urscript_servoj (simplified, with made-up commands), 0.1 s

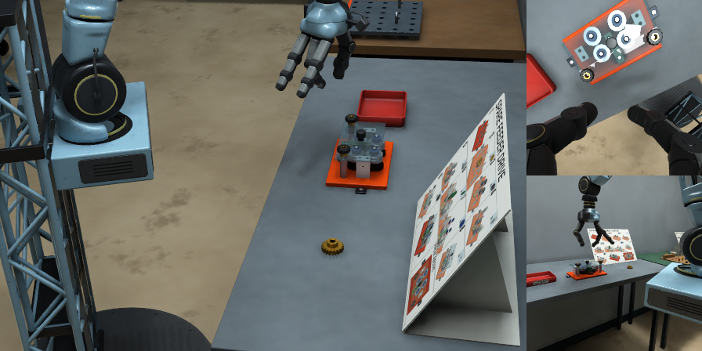R joints -16 11 -16 118 4 52 140, 585 14 207, 1 1 -100, -79 -61 -1, 37, tips 0 -33 176, 30 125 157, 0 27 178, -30 125 157. Torso joints 472. Camera 207 -1664 949, 11 86 -50, 99 -15 -5
servoj([-0.2710, 0.1929, -0.2768, 2.0508, 0.0785, 0.9015, 2.4403])
rq_move(193)
set_thumb([0.000, -0.033, 0.176])
set_index([0.030, 0.125, 0.157])
set_middle([0.000, 0.027, 0.178])
set_ring([-0.030, 0.125, 0.157])
set_torso([0.472])

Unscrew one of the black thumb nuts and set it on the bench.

servoj([-0.2610, 0.2196, -0.3656, 2.0270, 0.0968, 0.9076, 2.7696])
rq_move(192)
set_thumb([0.000, -0.032, 0.176])
set_index([0.030, 0.124, 0.156])
set_middle([0.000, 0.029, 0.178])
set_ring([-0.030, 0.124, 0.156])
